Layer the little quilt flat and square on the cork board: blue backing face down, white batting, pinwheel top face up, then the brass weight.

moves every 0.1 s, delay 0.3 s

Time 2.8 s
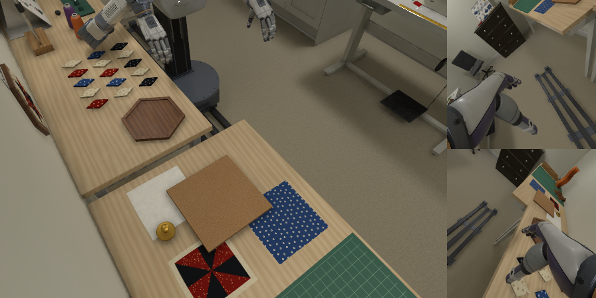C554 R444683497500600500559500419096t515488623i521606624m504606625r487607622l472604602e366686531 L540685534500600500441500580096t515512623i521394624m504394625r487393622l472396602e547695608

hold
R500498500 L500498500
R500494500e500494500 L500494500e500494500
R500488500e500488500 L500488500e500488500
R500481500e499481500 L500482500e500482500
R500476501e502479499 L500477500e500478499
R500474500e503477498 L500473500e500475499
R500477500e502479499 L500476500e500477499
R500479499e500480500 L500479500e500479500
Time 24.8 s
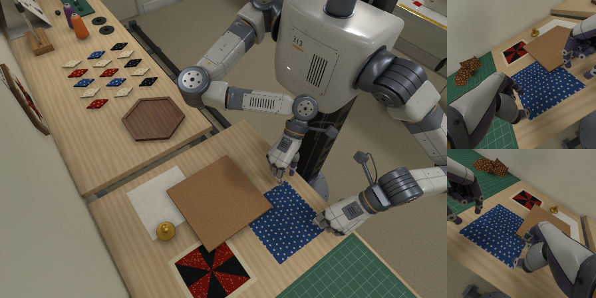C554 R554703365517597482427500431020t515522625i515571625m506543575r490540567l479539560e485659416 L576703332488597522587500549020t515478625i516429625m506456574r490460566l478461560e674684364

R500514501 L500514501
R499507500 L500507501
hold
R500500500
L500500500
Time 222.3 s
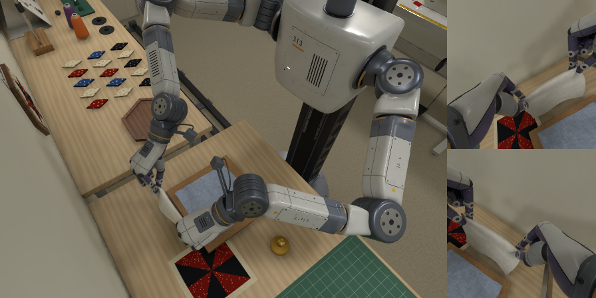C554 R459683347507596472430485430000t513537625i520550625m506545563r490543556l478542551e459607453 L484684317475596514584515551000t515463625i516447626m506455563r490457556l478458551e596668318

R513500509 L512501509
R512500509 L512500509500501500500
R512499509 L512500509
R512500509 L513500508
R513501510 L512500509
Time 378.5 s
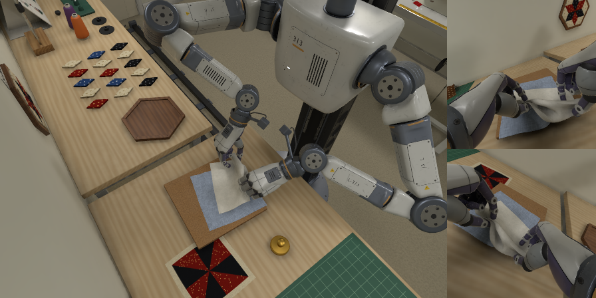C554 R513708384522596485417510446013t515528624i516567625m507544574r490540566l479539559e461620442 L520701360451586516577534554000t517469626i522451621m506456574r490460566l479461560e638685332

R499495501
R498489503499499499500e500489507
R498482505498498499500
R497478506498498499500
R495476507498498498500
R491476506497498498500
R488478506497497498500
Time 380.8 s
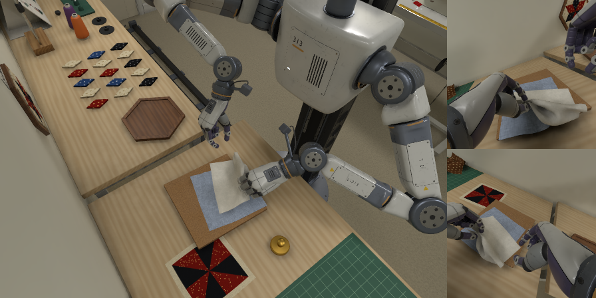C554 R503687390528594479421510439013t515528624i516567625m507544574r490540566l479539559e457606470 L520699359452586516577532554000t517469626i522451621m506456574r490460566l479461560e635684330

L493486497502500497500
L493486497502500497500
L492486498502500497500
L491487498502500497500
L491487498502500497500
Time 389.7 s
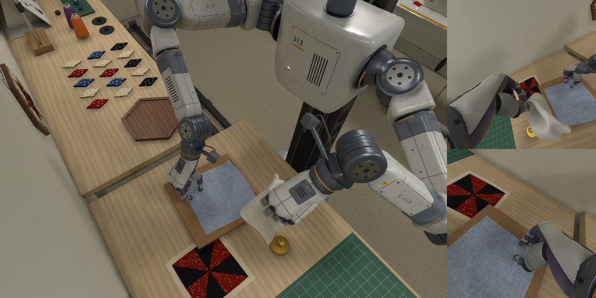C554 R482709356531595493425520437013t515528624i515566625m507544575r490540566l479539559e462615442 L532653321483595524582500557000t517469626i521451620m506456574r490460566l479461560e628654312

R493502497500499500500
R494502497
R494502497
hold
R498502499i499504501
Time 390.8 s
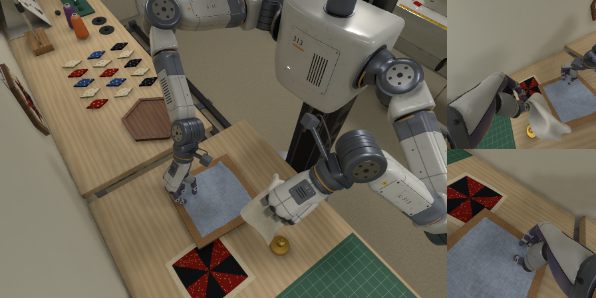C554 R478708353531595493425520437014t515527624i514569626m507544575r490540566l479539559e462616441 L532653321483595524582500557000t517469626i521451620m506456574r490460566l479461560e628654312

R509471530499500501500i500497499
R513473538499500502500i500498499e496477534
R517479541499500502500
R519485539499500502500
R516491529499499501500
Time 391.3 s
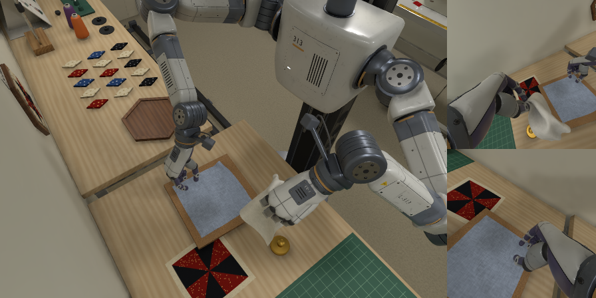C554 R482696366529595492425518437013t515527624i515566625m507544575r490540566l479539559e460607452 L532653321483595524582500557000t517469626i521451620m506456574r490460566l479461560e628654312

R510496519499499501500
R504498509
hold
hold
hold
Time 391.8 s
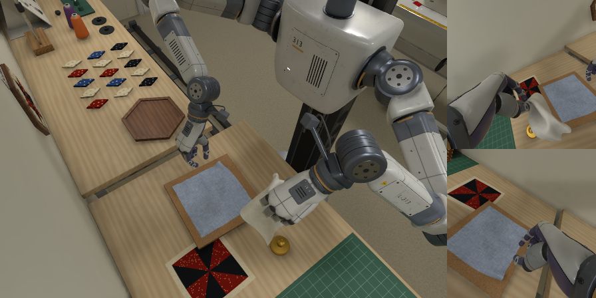C554 R488692377527596490425515436013t515527624i515566625m507544575r490540566l479539559e458604463 L532653321483595524582500557000t517469626i521451620m506456574r490460566l479461560e628655311

R504502503
R509503506500501500500
R515505510501501499500
R519506512501501499500e500501496
R521509514501502499500
R521510515501502499500
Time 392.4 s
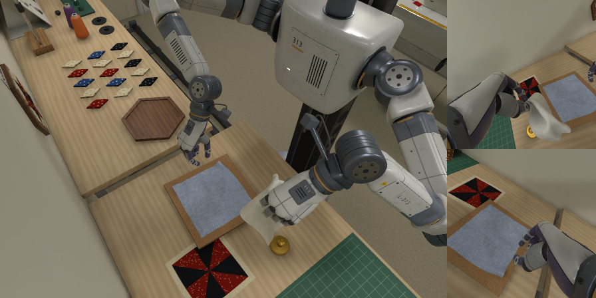C554 R491693379527596491424515436013t515527624i515566625m507544575r490540566l479539559e458605463 L532653321483595524582500557000t517469626i521451620m506456574r490460566l479461560e628655311

R521511514
R520510514501501498500
R522512515501502498500
R521512514
R517513511501501499500
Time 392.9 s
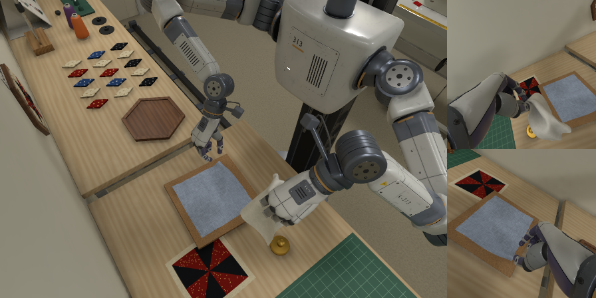C554 R500697385529595491423517438013t515527624i515566625m507544575r490540566l479539559e458608460 L532653321483595524582500557000t517469626i521451620m506456574r490460566l479461560e628655311

R510512506e500508490
R505512503
R502510501
R501507501
hold
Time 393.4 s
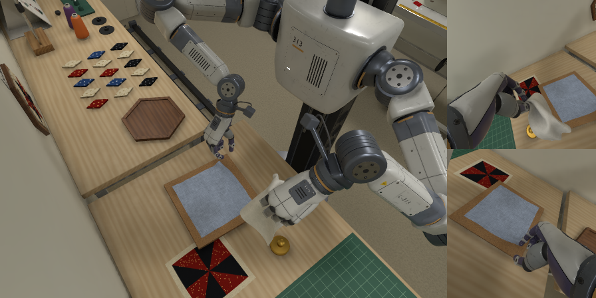C554 R508703390530595492422520440013t515527624i515566625m507544575r490540566l479539559e457613456 L532653321483595524582500557000t517469626i521451620m506456574r490460566l479461560e628654312

hold
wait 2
R499503499
R498505498
R497506497
R496506497
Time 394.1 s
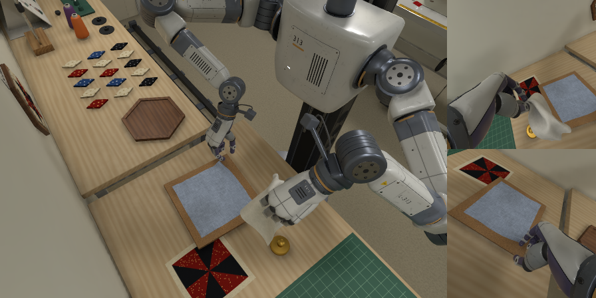C554 R508706390530595492422520440013t515527624i515566625m507544575r490540566l479539559e457615456 L532653321483595524582500557000t517469626i521451620m506456574r490460566l479461560e628654312

R497506497
R497505498
R498503498
R498503499
hold
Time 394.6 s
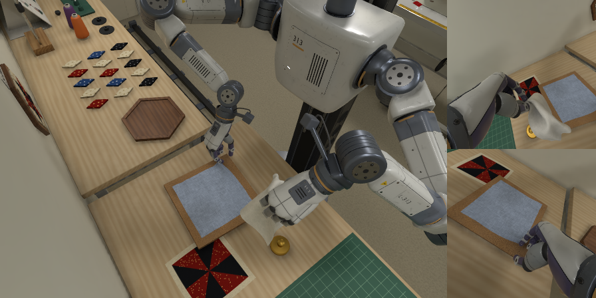C554 R507708389530595492422520440013t515527624i515566625m507544575r490540566l479539559e457617455 L532653321483595524582500557000t517469626i521451620m506456574r490460566l479461560e628654312

hold
hold
R502501502
R503501503
R504501503i500502501
R503501503
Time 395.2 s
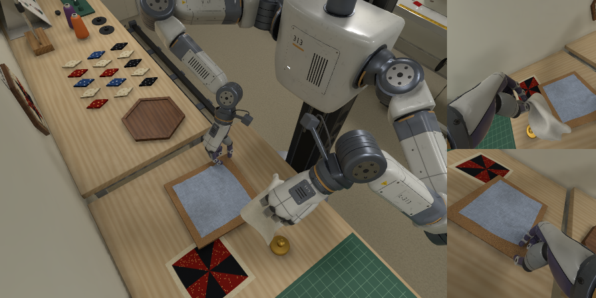C554 R506709389530595492422519440012t515527624i515565625m507544575r490540566l479539559e457617455 L532653321483595524582500557000t517469626i521451620m506456574r490460566l479461560e628654312

R504501503
R504502503
hold
R503502502
hold
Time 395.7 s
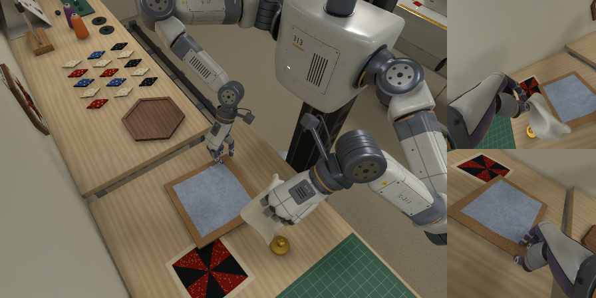C554 R508709390530595492422519440013t515527624i515566626m507544575r490540566l479539559e457618455 L532653321483595524582500557000t517469626i521451620m506456574r490460566l479461560e628654312

hold
R501500501
R501497501i499500499
R500490500
R498483498
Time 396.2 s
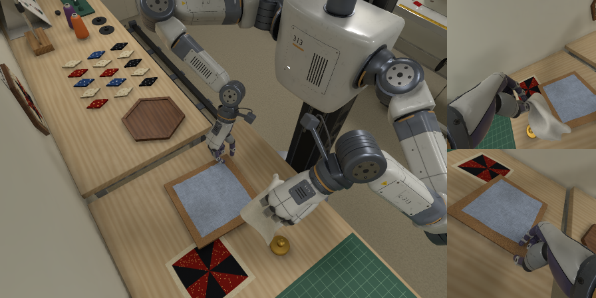C554 R508709390530595492422519440013t515527624i515567626m507544575r490540566l479539559e457618455 L532653321483595524582500557000t517469626i521451620m506456574r490460566l479461560e628654312

R495476496e503477507
R493473494
R491473494
R492476494
R494482496
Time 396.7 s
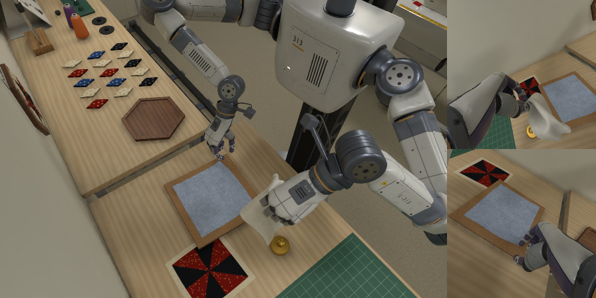C554 R506699389530595492422520440013t515527624i515566625m507544575r490540566l479539559e458610457 L532653321483595524582500557000t517469626i521451620m506456574r490460566l479461560e628654312

R497489497
hold
R499499499
hold
hold
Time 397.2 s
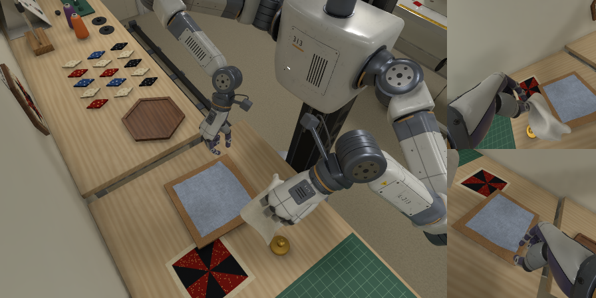C554 R504692387530595492422520440013t515527624i515566625m507544575r490540566l479539559e459604461 L532653321483595524582500557000t517469626i521451620m506456574r490460566l479461560e628654312

hold
R497493500498499500500t500491500i500509500 L495499501
R494486500495498501500 L490497501
R491477499491496501500 L482495502
R489472498488495501500e499493533 L477493502
R489470497487494501500 L473493502
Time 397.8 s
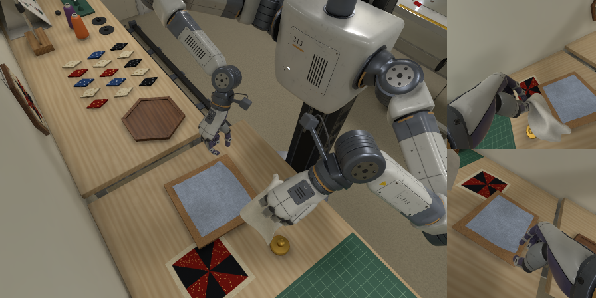C554 R503689387530595489423517438024t515520624i515574625m507544575r490540566l479539559e458604464 L530652321483595524582500557000t517469626i521451620m506456574r490460566l479461560e626654311

R490470495487494501500 L472494502
R491473495487494500500 L472496504
R490473494487494499500 L471495504
R490475494487493499500 L471496505
R490475493486493498500 L470495505
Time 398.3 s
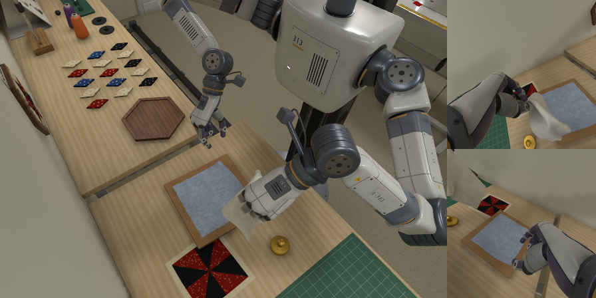C554 R498676384530591473429503429026t515519624i515575625m507544575r490540566l479539559e458602480 L518649322483595525582500557000t517469626i521451620m506456574r490460566l479461560e611654310

R491478490486493497500 L469496505
R492479488486493497500 L469497505
R493483489488493497500 L470498506
R494486491489494497500 L473498506
R495489493492495497500 L479498505
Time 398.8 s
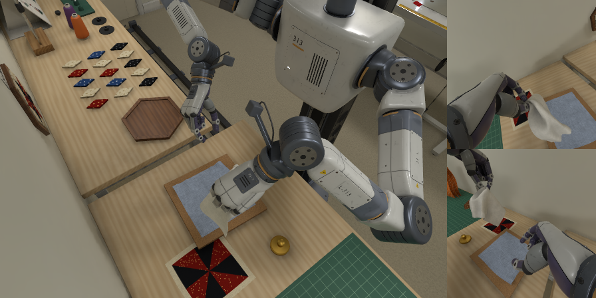C554 R494664380537582458438488423026t515519624i515575625m507544575r490540566l479539559e458607493 L503647325483595524582500557000t517469626i521451620m506456574r490460566l479461560e596652312

R497492494494496498500 L486499504
R498495496 L493499502
hold
hold
hold
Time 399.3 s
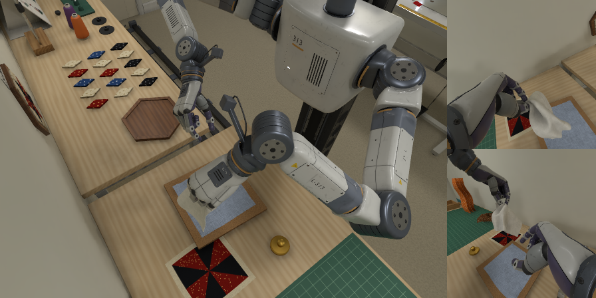C554 R492659376544575451444481420026t515519624i515575625m507544575r490540566l479539559e458609496 L494647327483595524582500557000t517469626i521451620m506456574r490460566l479461560e587650314

hold
hold
hold
hold
hold
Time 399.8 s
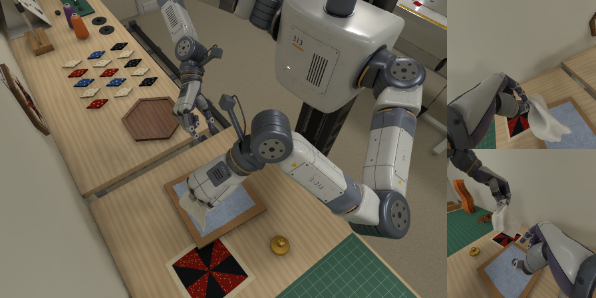C554 R492659376544575451444481420026t515519624i515575625m507544575r490540566l479539559e458609496 L494647327483595524582500557000t517469626i521451620m506456574r490460566l479461560e587650314

hold
hold
hold
hold
hold
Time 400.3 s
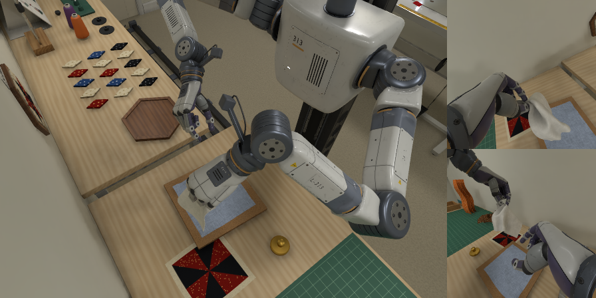C554 R492659376544575451444481420026t515519624i515575625m507544575r490540566l479539559e458609496 L494647327483595524582500557000t517469626i521451620m506456574r490460566l479461560e587650314

hold
hold
hold
R497502499499501499500 L499499500500497500500
R493504497499502497500 L498499499500495500500
R487507495498503494500 L498498499500492500500
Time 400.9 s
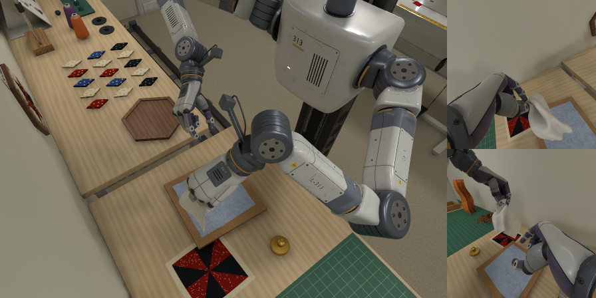C554 R492659376544575451444481420026t515519624i515575625m507544575r490540566l479539559e458609496 L494647327483595524582500557000t517469626i521451620m506456574r490460566l479461560e587650314

R484509493498504492500 L498498498500491500500
R483510492498505492500 L498497498500489500500
R484508492498505492500 L497496498500489500500
R484508492497505492500 L498496499500489500500
R485508493497505492500 L498496499500489500500
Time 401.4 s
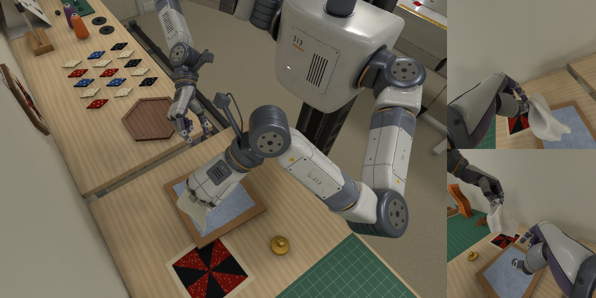C554 R486662373548569446437485424026t515519624i515575625m507544575r490540566l479539559e457615495 L493645326479595522572500569000t516469626i521451621m506456574r490460566l479461560e586649314

R486509493497506493500 L499497499500489499500
R487507492496506493500 L499497499500489499500
R488507491495506494500 L499497499500489500500
R488505492495506494500 L499497500499489500500
R489505493495506495500 L500498500500489500500
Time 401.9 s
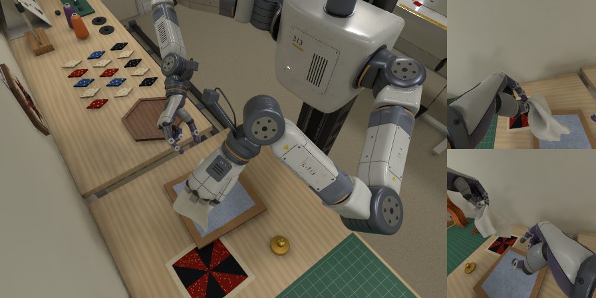C554 R480665369551560439430489430026t515519624i515575625m507544575r490540566l479539559e456623495 L492644325477595518560499580000t516469626i521451621m506456574r490460566l479461560e582647315

R489503494495507495500 L500498500500489500500e494493501
R490504493495507496500 L500498501500489500500e496488499
R491503492494507496500e503532500 L499497502500489500500e497483498
R493503492494507496500 L499498503500489500500e497481498
R493503491494508495500e506539498 L498498504500489500500e497480499
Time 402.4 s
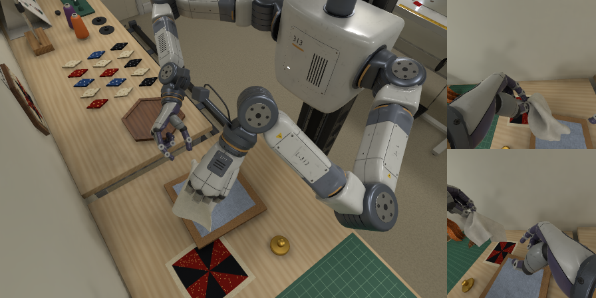C554 R474667365549550429422490439026t515519624i515575625m507544575r490540566l479539559e456635495 L491643325473595513544500590000t516469626i521451621m506456574r490460566l479461560e579644316

R495502489493508496500e508542494 L498498505500489500500e495480500
R496502488493508496500e512551492 L498497506500489500500e494479501
R498503487493508496500e518561490 L498499506500489499500e493480502
R499502487493508496500e527570486 L497498507500489500500e492480503
R499501487493508497500e539577481 L497498508500489500500e492480504
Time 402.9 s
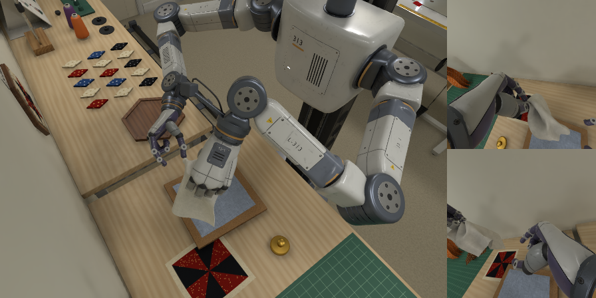C554 R471668359542538418413490451026t515519624i515575625m507544575r490540566l479539559e459654493 L490642327471595507524500597000t516468626i521451621m506456574r490460566l479461560e577635315

R500501487493509497500e552581474 L498499508500489500500e492481505
R501500486493508498500e562578467 L498499508500490500500e491483505
R501501489493508498500e567566464 L498499506500492500500
R500502492495507498500e561550468 L498499505500494500500e494489504
R500502495496505499500e549533474 L499499504500495499500
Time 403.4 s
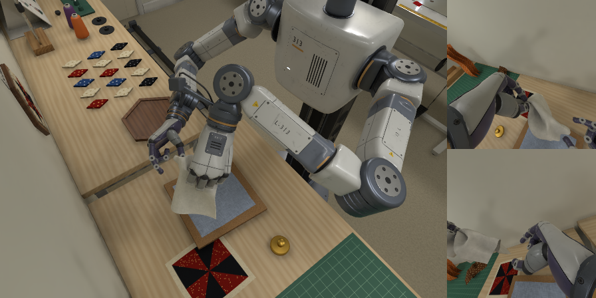C554 R470668353533527410408490463026t515519624i515575625m507544575r490540566l479539559e479689482 L489641331470595502508500600000t515468626i521451620m506456574r490460566l479461560e573625317

R500500497498503500500
hold
hold
hold
hold
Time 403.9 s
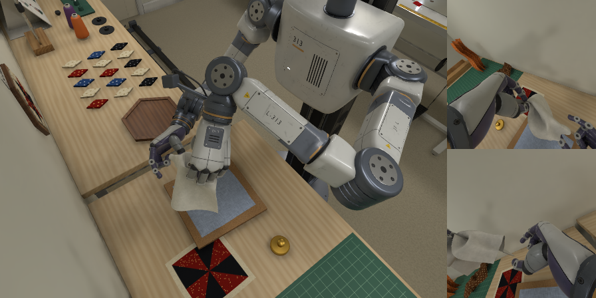C554 R470668351527522406405490470026t515519624i515575625m507544575r490540566l479539559e498704472 L489641332471596500501500600000t515468626i521451620m506456574r490460566l479461560e571622319

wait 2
R500495500e502496499 L500495500e502493499
R500487500e502488499 L500487500e502484499
R500478500e500479499 L500477500500500501500e501477500
R501473501e498476499 L500473500e500475500
R500472501e498476499 L500473500e500475500
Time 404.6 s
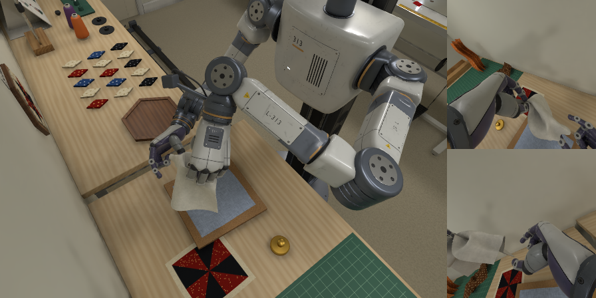C554 R470667350527522406405490470026t515519624i515575625m507544575r490540566l479539559e498702472 L489640332471596500501500600000t515468626i521451620m506456574r490460566l479461560e571620319

R500474500e499476499 L500475500e500475500
R500477499e500477500 L500477500e500477500
R500482499e502478502 L500481500e500479500
R500490500 L500489500
hold
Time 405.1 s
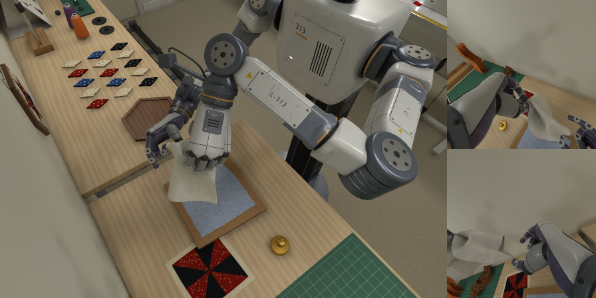C554 R470655351527522406405490470026t515519624i515575625m507544575r490540566l479539559e498690471 L489627332470595500501500600000t515468626i521451620m506456574r490460566l479461560e571608319

hold
hold
hold
hold
hold
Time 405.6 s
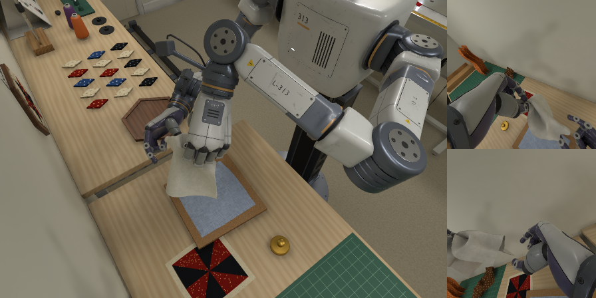C554 R470651350527522406405490470026t515519624i515575625m507544575r490540566l479539559e498687472 L489623332470595500501500600000t515468626i521451620m506456574r490460566l479461560e571605319

L500500500
hold
hold
R501500497e506500496
R503501493e511503490
R504503487e518506482
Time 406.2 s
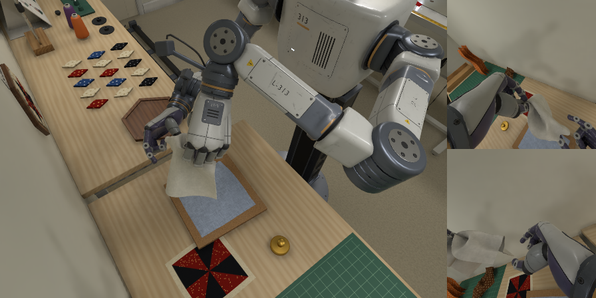C554 R470651350527522406405490470026t515519624i515575625m507544575r490540566l479539559e498687472 L489623332470595500501500600000t515468626i521451620m506456574r490460566l479461560e571605319

R505505484e522508477
R505505482e525508474
R505505483e526507474
R505504484e525505475
R504503486e523503478
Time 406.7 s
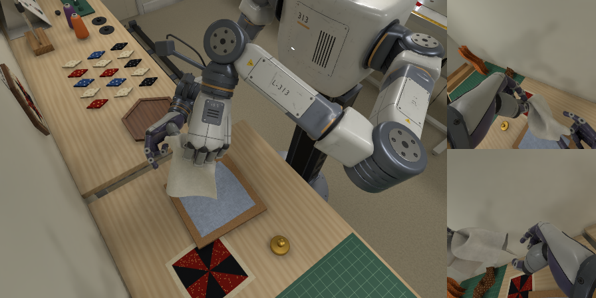C554 R472652345527522406405490470026t515519624i515575625m507544575r490540566l479539559e506690463 L489623332470595500501500600000t515468626i521451620m506456574r490460566l479461560e571604318

R503503489e518501483
R502503493
hold
R501501499e504501497
hold
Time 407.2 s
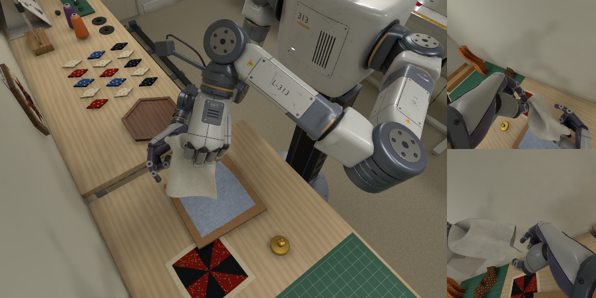C554 R474654339527522406405490470026t515519624i515575625m507544575r490540566l479539559e516691454 L489623332470595500501500600000t515468626i521451620m506456574r490460566l479461560e571604318

hold
hold
R500499502t500505500i500496500
R500498504
R500498504t500505500i500496500
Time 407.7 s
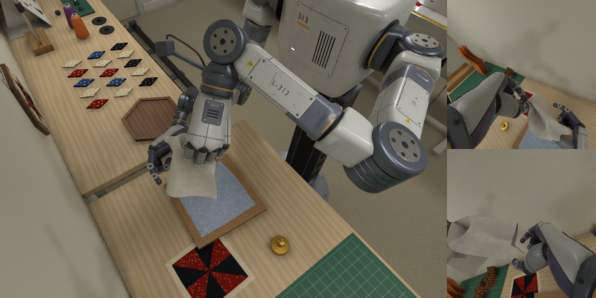C554 R474654338527522406405490470026t515519624i515575625m507544575r490540566l479539559e517691453 L489623332470595500501500600000t515468626i521451620m506456574r490460566l479461560e571604318

Rt500504500i500496500
Rt500503500
Rt500503500i500497500
Rt500503500i500496500
Rt500504500
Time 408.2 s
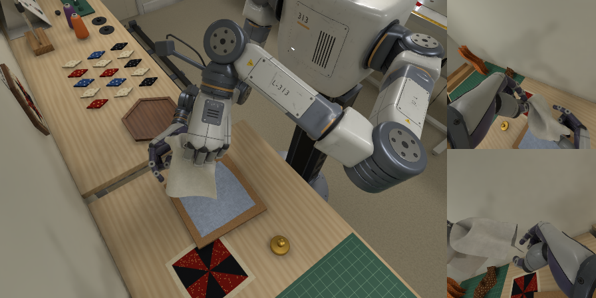C554 R474654339527522406405490470016t515525624i515569625m507544575r490540566l479539559e517691454 L489623332470595500501500600000t515468626i521451620m506456574r490460566l479461560e571604318

Rt500504500i500496500
Rt500504500i500496500
Rt500503500i500496500
Rt500503500i500496500
Rt500504500i500496500
